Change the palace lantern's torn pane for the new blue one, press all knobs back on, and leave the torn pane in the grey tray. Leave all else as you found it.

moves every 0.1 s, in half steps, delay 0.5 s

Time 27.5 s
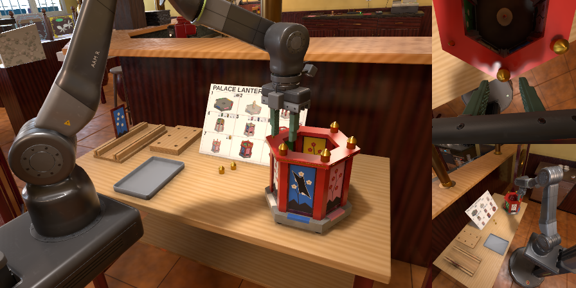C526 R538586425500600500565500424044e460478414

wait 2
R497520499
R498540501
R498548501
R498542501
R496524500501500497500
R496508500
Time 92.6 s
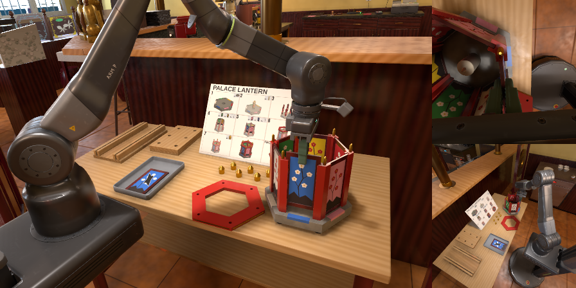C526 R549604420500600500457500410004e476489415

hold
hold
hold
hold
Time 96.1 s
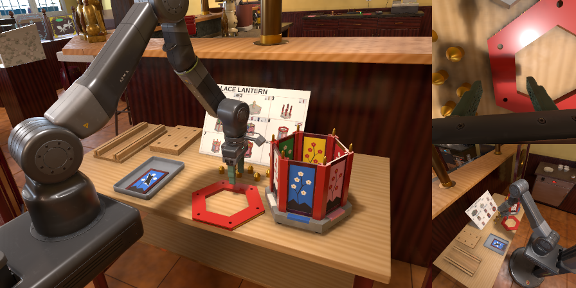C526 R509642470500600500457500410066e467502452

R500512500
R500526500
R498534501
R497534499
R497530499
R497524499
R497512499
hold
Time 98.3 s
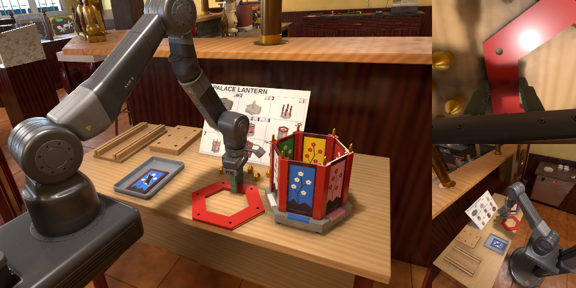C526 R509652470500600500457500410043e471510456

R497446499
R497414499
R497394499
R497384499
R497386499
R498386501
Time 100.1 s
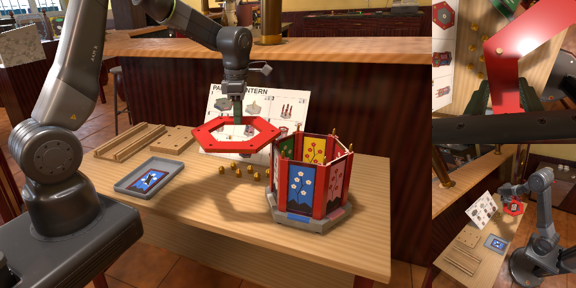C526 R514587469500600500491500400043e447476430

R580512477498462501500
R581524475499464498500
R573534478499468498500
R546538486499474498500
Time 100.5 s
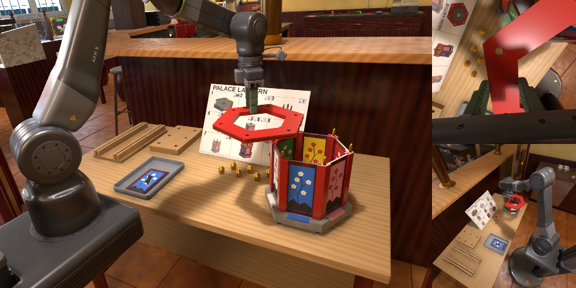C526 R525580465500600501520501402043e453478429

R519536494498482496500
R501520497498492496500
R497504497
hold
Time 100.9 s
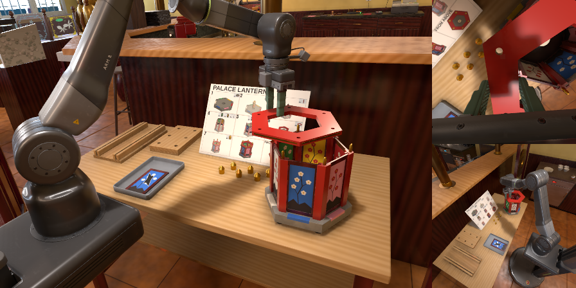C526 R541584461499600501543501410043e463485430

R497496499497500499500
hold
hold
R497502499
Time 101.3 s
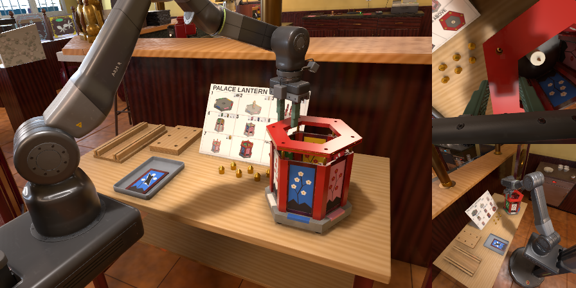C526 R547591459500600501556501417043e469490431

R497506499
R497508499
R497508499
R497508499
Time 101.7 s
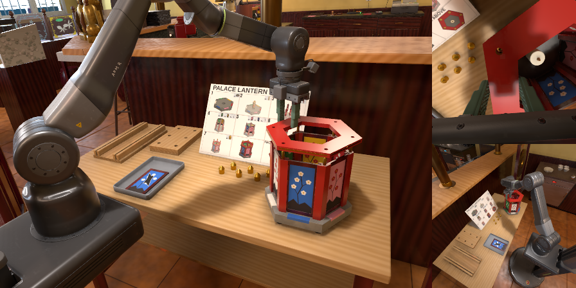C526 R547591459500600500556500417043e469490432

R497508499499498498500
R496508500
R496508500
R497508499
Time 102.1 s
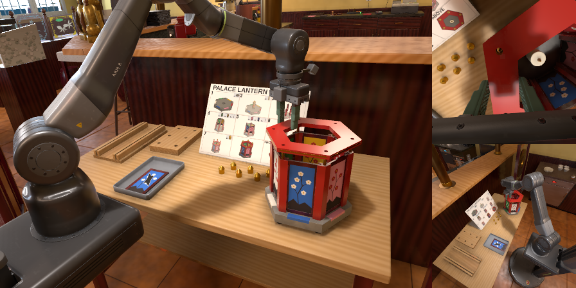C526 R547593459500600500556500417043e470491432

R497508499
R497508499
R497508499
R497508499
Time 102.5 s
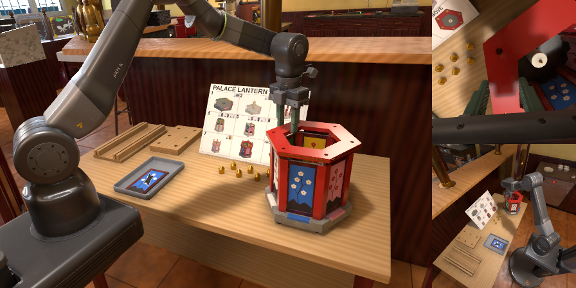C526 R547595459500600500556500417043e470491432

R497506499
R497502499
hold
hold
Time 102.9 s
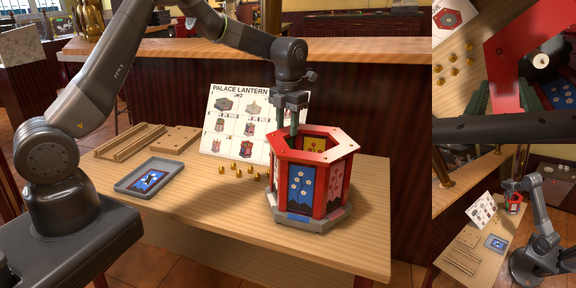C526 R547598459500600500556500417043e471492433

R497496499
hold
hold
hold
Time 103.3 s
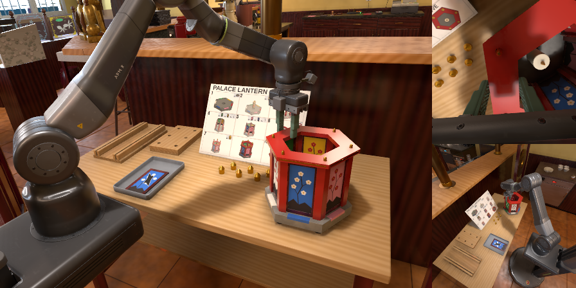C526 R547599459500600500556500417043e472493433

hold
R497498499500500500523
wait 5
R497490499
R497470499
R495444504502494499478
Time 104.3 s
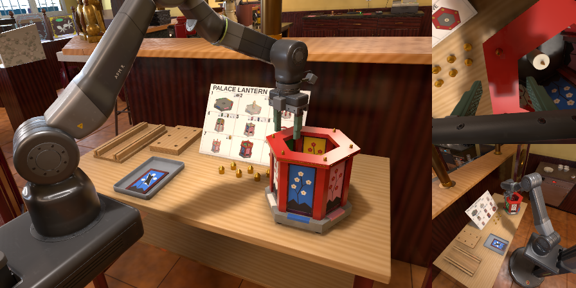C526 R547599459500600500556500417066e472493433

R494424511502486499500
R489432525500480500500
R484466542498478501500
R478510558498480501500
R475548566500482500500
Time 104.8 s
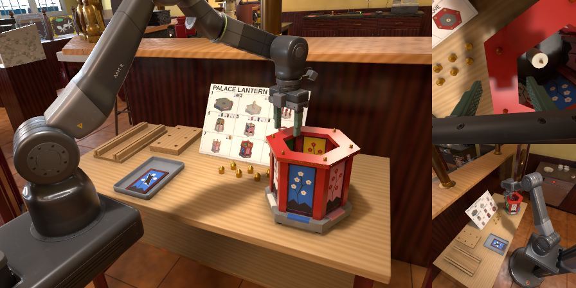C526 R547593459500600500558500418066e470491432

R476572568500482500500
R478582563500482500500
R482588554502484499500
R485594544502484499500
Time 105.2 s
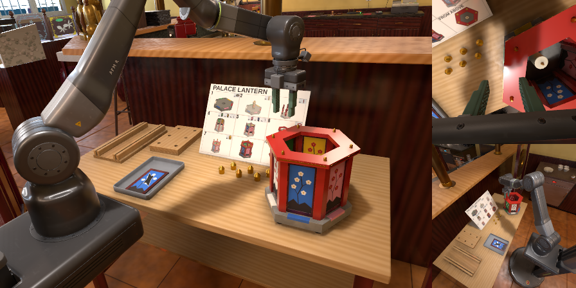C526 R545585466500600500568500427044e466489433

R487600534502482499500
R489602525500484500500
R493602514500484500500
R496600506501484497500
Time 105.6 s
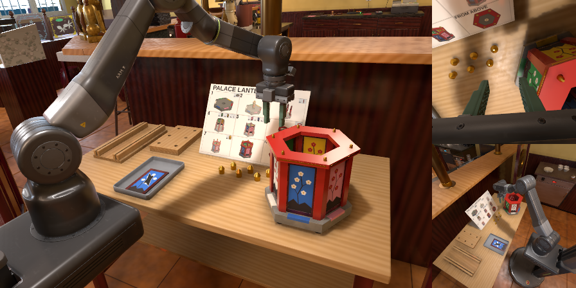C526 R541601480500600500577500437044e468496443

R496590502501486497500
R497568499500490500500
R499542498500494500500
R499518498
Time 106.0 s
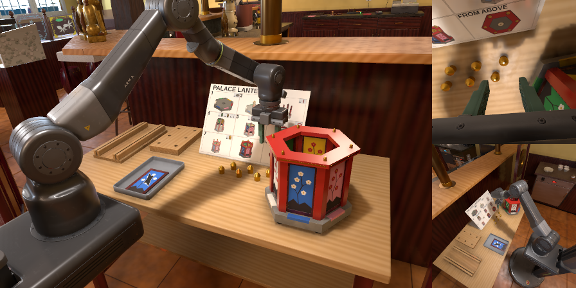C526 R538626487499600499585500448044e474510453

hold
hold
R499516498
R499536498
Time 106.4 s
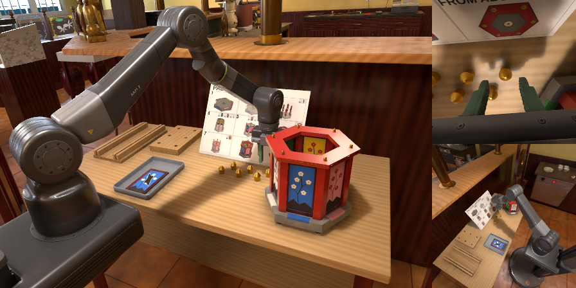C526 R538641488500600499589500455044e477518456

R499546498
R500540500
R500522500
hold
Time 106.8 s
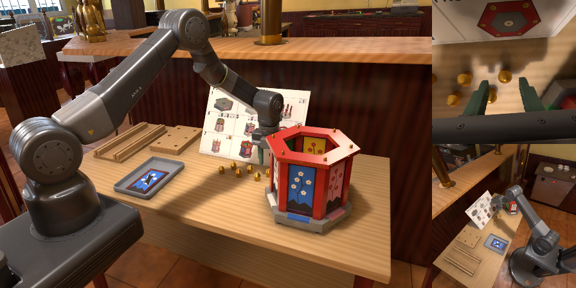C526 R538642487500600500589500455044e478520457

hold
R497498499502500499460
R497498499500500500460
R497498499500500500460
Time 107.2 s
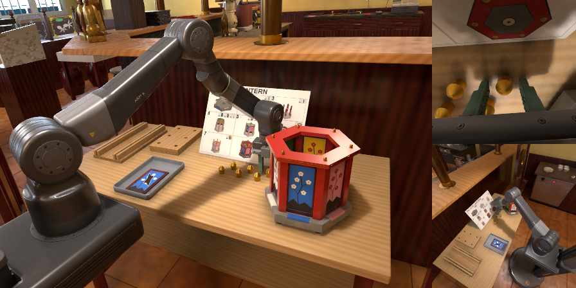C526 R539652487500600499589500455044e481527459

hold
R497498499500500500460
R497498499500500500476
hold
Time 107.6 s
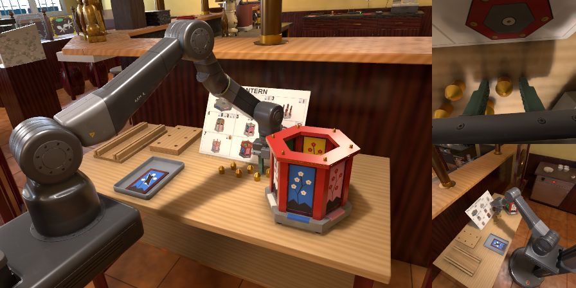C526 R539652487500600500589500455044e481527458

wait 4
R500474500
R500446500
R499416498
R498400496
R501390493
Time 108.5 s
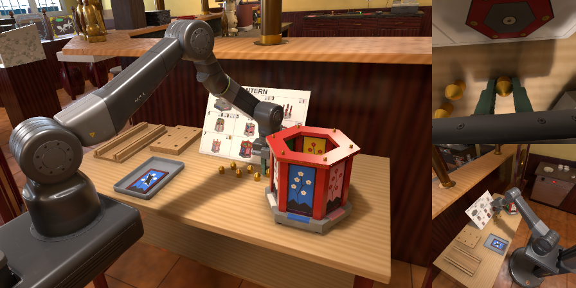C526 R539652487500600500589500455023e481527458

R503388488
R510388483
R514392478
R522396471
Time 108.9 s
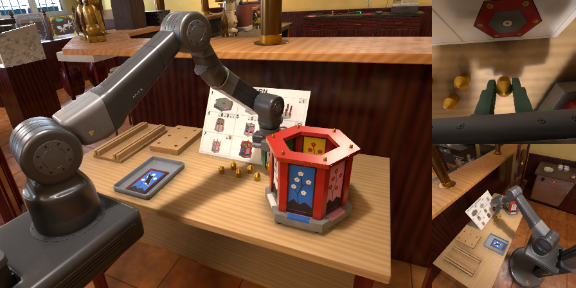C526 R539639487500600500589500455023e477516455

R527402462
R535410451
R541418440
R550430431
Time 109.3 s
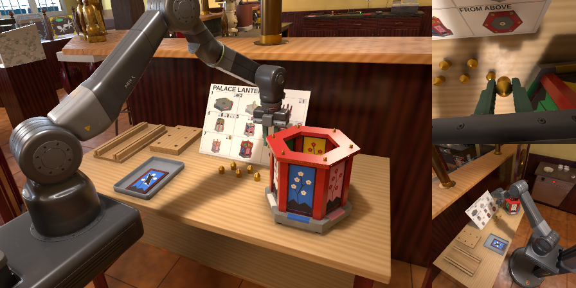C526 R540618485500600500589500455023e473506450

R556442425
R558456419
R561468416
R562480413
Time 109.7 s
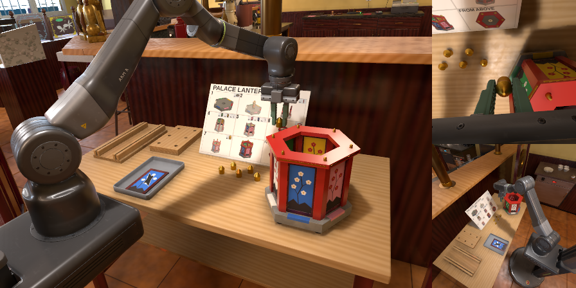C526 R546597477500600500589500455023e471498442

R562490413
R562498413
R561508416
R555518423
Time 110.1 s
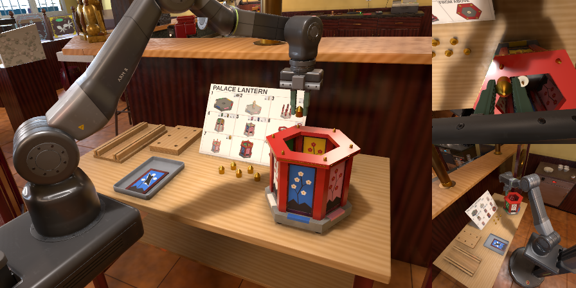C526 R559585461500600500589500455023e475496433

R546528436
R525538463
R507540486
R498524496
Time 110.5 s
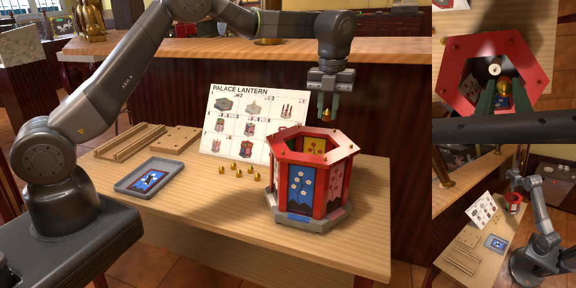C526 R574583440500600500589500455023e487504423

R497506499
hold
hold
R497498499
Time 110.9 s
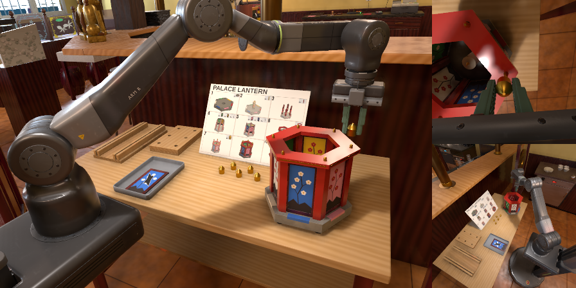C526 R583590429499600500589501455023e493511419

hold
R497504499
R498508501
R498514501
R498516501
R497516499
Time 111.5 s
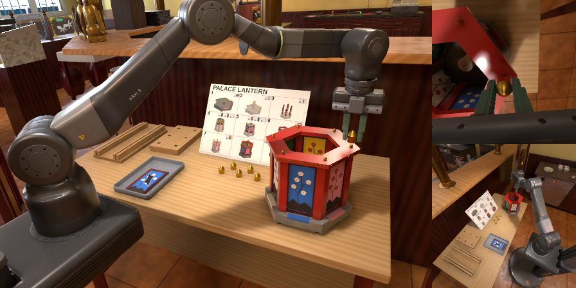C526 R583592429500600500589500455023e493511419

R497514499
R497508499
R497506499
R497502499
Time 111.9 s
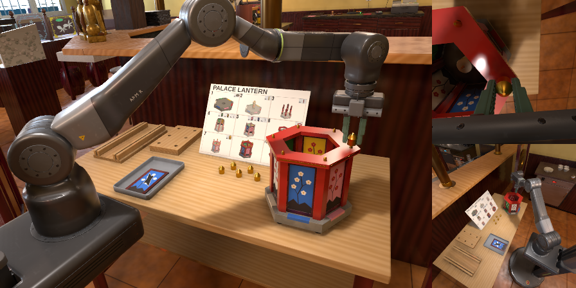C526 R583595429500600500589500455023e494512420

R497496499
hold
hold
hold
hold
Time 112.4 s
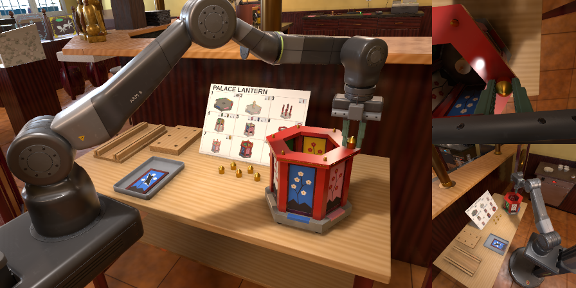C526 R583596429500600500589500455023e494513420

R496494500
hold
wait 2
R497500499
R497502499500500500521
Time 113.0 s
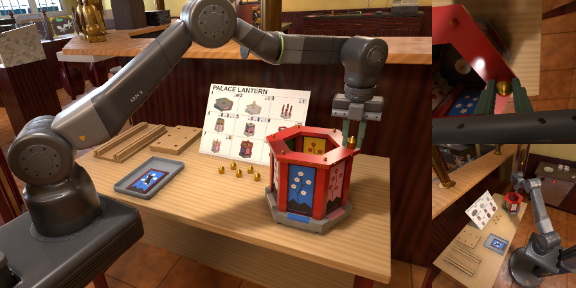C526 R583596429500600500589500455023e494513420

hold
hold
hold
R496494500
R496474500
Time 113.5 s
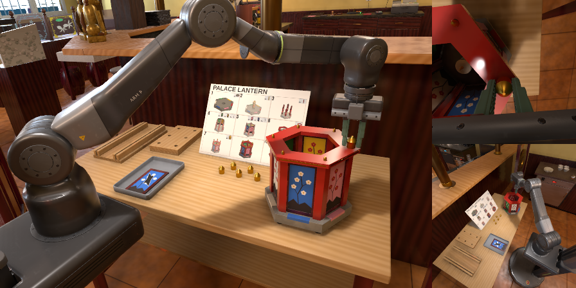C526 R583596429500600500589500455023e494513420

R496448500
R488422508
R476410520
R452428544
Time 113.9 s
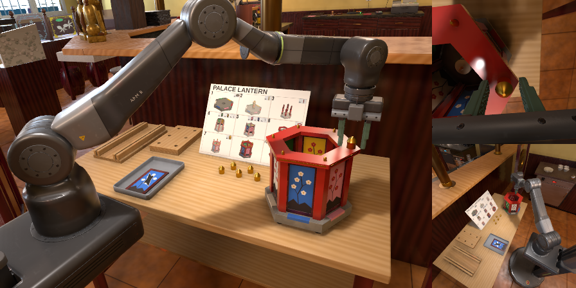C526 R583597429500600500589500455044e494513420

R431460561
R418486572
R417502574
R417512574
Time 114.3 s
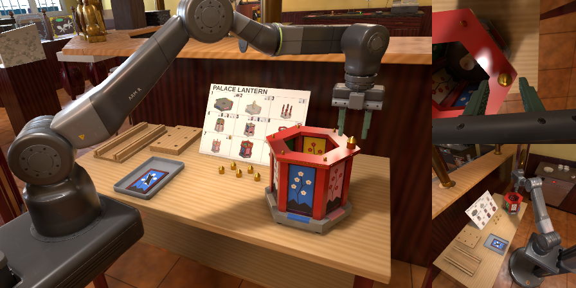C526 R582585430500600500589500455044e490507420

R417520574
R419530573
R421540573
R425552568
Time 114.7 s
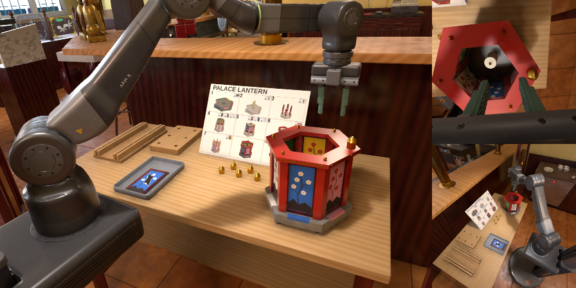C526 R567577444500600500589500455044e478495425

R431560561
R438572556
R444582551
R453592543
